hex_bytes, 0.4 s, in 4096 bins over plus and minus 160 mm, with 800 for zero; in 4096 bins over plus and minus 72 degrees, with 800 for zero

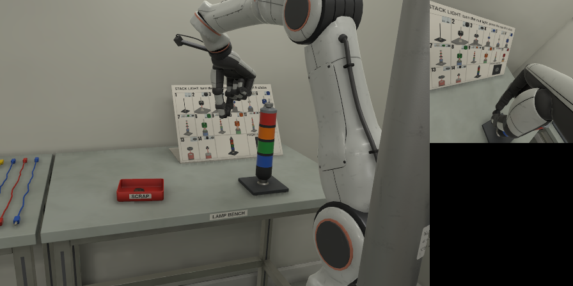R 41 227 1139, -1 100 2, 55 -2 83, 2, tips 21 49 176, 23 80 178, 9 65 89, -14 61 80, -31 60 72. Camera 461, 1 28 96, 100 -4 0

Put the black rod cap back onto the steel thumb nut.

5569094808057FF7FFFFF800800800800800800800800800800800800800800800
